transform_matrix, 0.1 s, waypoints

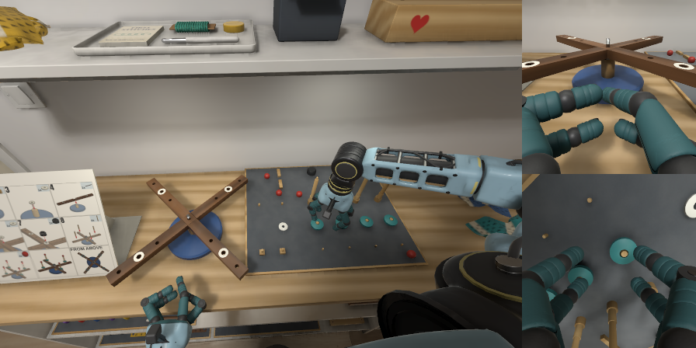R 366 -355 81, 0 1 -100, 82 58 0, 46, tips 18 -31 131, 19 31 131, -19 31 131, -19 -31 131. L 360 73 79, 94 -35 -4, -35 -94 0, 0, tips 1 0 132, 19 -13 105, -19 -13 106, -19 13 105. Base. Head -24 46. Camera 125 -35 625, 64 -28 -72, -41 -91 0
right matrix: -0.578 0.816 -0.003 0.366 0.816 0.578 0.008 -0.355 0.008 0.002 -1.000 0.081; gripper: 0.046; thumb: 0.018 -0.031 0.131; index: 0.019 0.031 0.131; middle: -0.019 0.031 0.131; ring: -0.019 -0.031 0.131
left matrix: 0.035 -0.347 0.937 0.360 -0.016 -0.938 -0.347 0.073 0.999 -0.003 -0.038 0.079; gripper: 0.000; thumb: 0.001 0.000 0.132; index: 0.019 -0.013 0.105; middle: -0.019 -0.013 0.106; ring: -0.019 0.013 0.105
base: 0.000 0.000 0.000
head: -0.420 0.799

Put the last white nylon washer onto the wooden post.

right matrix: -0.448 0.894 -0.007 0.359 0.894 0.448 0.002 -0.402 0.005 -0.005 -1.000 0.066; thumb: 0.018 -0.032 0.130; index: 0.019 0.032 0.131; middle: -0.019 0.032 0.130
left matrix: 0.036 -0.355 0.934 0.360 -0.015 -0.935 -0.355 0.074 0.999 -0.001 -0.039 0.079; thumb: 0.001 -0.001 0.132; ring: -0.019 0.013 0.106
base: 0.001 0.000 0.000
